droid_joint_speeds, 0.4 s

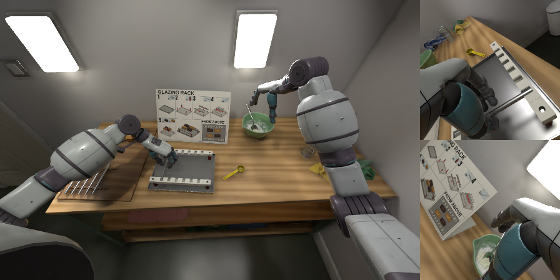R joints 50 22 -23 99 43 -91 -3, 741 -121 281, 0 0 -100, 82 57 0, 119, tips 21 -14 152, 30 130 154, 6 130 155. L joints 24 53 -24 104 87 -76 -62, 520 303 75, 0 0 -100, -9 100 0, 18, tips 21 -39 153, 33 -77 155, 9 -77 154. Torso joints 566. Base. Camera 110 14 726, 67 12 -73, 17 -99 0

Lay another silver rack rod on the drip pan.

[0.00, 0.00, 0.00, 0.00, 0.00, 0.00, 0.00, 0.00, 0.000, 0.000, 0.000, 0.000, 0.000, 0.000, 0.000, 0.000, 0.000, -0.24, 0.33, 0.28, 0.01, 0.31, 0.00, -0.20, 0.85, 0.000, 0.000, 0.000, 0.000, 0.000, 0.000, 0.000, 0.000, 0.000, 0.000, 0.000, 0.000, 0.000]
